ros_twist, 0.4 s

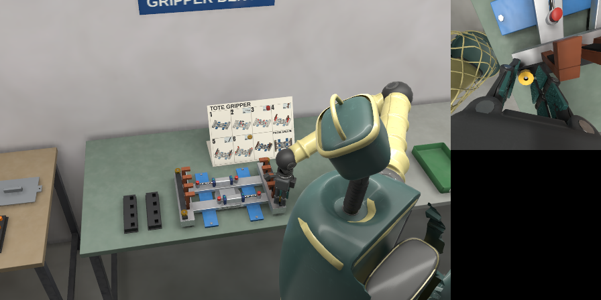R 487 -319 94, 0 -1 -100, 42 -91 1, 33. Base. Camera -255 759 1568, 52 -51 -68, -69 -72 2

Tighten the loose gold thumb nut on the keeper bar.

twist: {linear: {x: 0.000, y: 0.000, z: 0.011}, angular: {x: 0.00, y: 0.00, z: 0.00}}
gripper: {position: 0.015}
cmd_vel: {linear: {x: 0.000, y: 0.000}, angular: {z: 0.000}}
